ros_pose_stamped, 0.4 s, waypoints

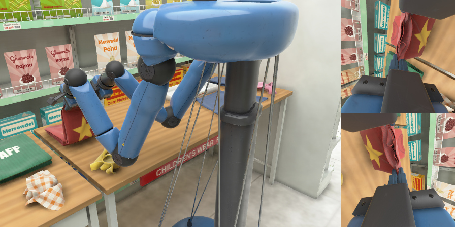R 533 61 1017, 72 -7 -69, 68 -16 72, 6. L 560 178 1017, 66 -27 -70, -68 17 -71, 6. Base. Camera -380 898 1454, 48 -78 -40, -86 -51 -1
right_pose: {position: {x: 0.5332, y: 0.0610, z: 1.0167}, orientation: {x: 0.710, y: 0.585, z: 0.279, w: 0.276}}
right_gripper: {position: 0.0060}
left_pose: {position: {x: 0.5604, y: 0.1783, z: 1.0174}, orientation: {x: -0.551, y: 0.738, z: -0.335, w: 0.201}}
left_gripper: {position: 0.0063}
base: {forward: 0.0000, left: 0.0000, turn_left: 0.000}

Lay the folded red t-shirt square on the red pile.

right_pose: {position: {x: 0.6690, y: 0.0281, z: 0.9626}, orientation: {x: 0.757, y: 0.610, z: 0.182, w: 0.145}}
right_gripper: {position: 0.0036}
left_pose: {position: {x: 0.6957, y: 0.1455, z: 0.9634}, orientation: {x: -0.591, y: 0.773, z: -0.208, w: 0.099}}
left_gripper: {position: 0.0044}
base: {forward: 0.0001, left: 0.0000, turn_left: 0.000}
